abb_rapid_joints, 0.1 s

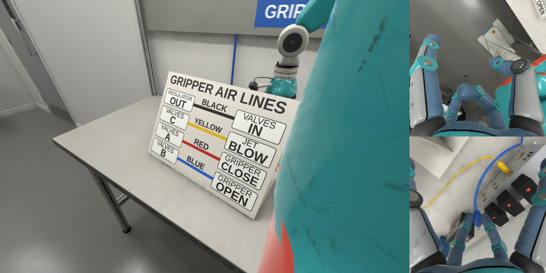R joints 20 111 -75 112 90 -36 106, 189 -602 153, -4 -5 -100, -10 -99 5, 95, tips 0 -95 109, 95 0 109, 0 13 124, -17 0 128. L joints 113 32 -58 73 -69 115 -16, 415 47 604, 0 0 -100, 0 -100 0, 50, tips 0 32 123, 73 0 123, 0 -32 123, 17 0 79. Torso joints 661. Base. Head -57 35. Camera 123 -74 412, 44 -69 -58, -84 -54 0
T_ROB_R: MoveAbsJ [20.0,110.8,-75.2,111.8,90.5,-35.5,106.1], vmax, fine, tool0;
T_ROB_R: g_MoveTo 94.8;
T_ROB_R: Set_thumb [0.0,-94.7,108.7];
T_ROB_R: Set_index [95.0,0.0,109.1];
T_ROB_R: Set_middle [0.0,13.5,123.6];
T_ROB_R: Set_ring [-16.8,0.0,127.5];
T_ROB_L: MoveAbsJ [112.7,31.7,-58.0,73.2,-69.0,114.6,-16.1], vmax, fine, tool0;
T_ROB_L: g_MoveTo 49.9;
T_ROB_L: Set_thumb [0.0,31.6,123.1];
T_ROB_L: Set_index [72.8,0.0,123.1];
T_ROB_L: Set_middle [0.0,-31.6,123.3];
T_ROB_L: Set_ring [17.1,0.0,79.4];
Set_torso [661.2];
Set_base [0.0,0.0,0.0];
Set_head [-57.2,35.4];

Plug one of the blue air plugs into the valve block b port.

T_ROB_R: MoveAbsJ [18.9,110.8,-75.5,113.7,84.9,-33.4,103.7], vmax, fine, tool0;
T_ROB_R: g_MoveTo 91.6;
T_ROB_R: Set_thumb [0.0,-95.5,108.1];
T_ROB_R: Set_index [95.0,0.0,109.7];
T_ROB_R: Set_middle [0.0,10.2,122.4];
T_ROB_R: Set_ring [-10.2,0.0,125.2];
T_ROB_L: g_MoveTo 49.4;
T_ROB_L: Set_thumb [0.0,31.8,123.0];
T_ROB_L: Set_middle [0.0,-31.3,123.3];
T_ROB_L: Set_ring [17.0,0.0,79.4];
Set_base [-0.2,0.0,0.0];
